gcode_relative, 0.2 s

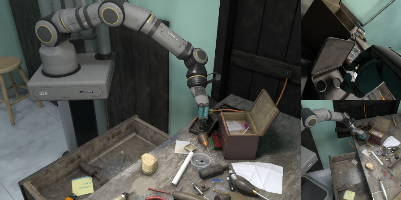R 345 510 36, 27 -1 -96, 96 -4 27, 2, tips 15 27 90, 16 47 90, 5 37 62. Camera 1094 343 578, -86 0 -52, 2 100 -3

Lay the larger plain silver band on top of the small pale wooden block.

G91 G1 X-7.2 Y-0.6 Z-2.6 A-0.4 B2.8 C0.0 S0.0
M100 (thumb) 0.1 3.6 -1.7
M100 (index) 0.6 -3.5 -1.5
